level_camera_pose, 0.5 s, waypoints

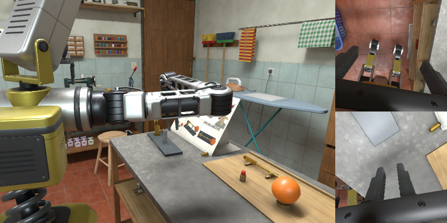R 27 316 923, 10 99 5, 99 -11 6, 22. L -454 124 927, 0 100 0, 97 0 23, 110. Base. Camera 472, 0 26 97, 100 -1 0
R507579481510599505599489506022 L387531482500600500597500523110 B500500500

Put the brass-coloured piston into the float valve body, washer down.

R519587484528595512586481453030
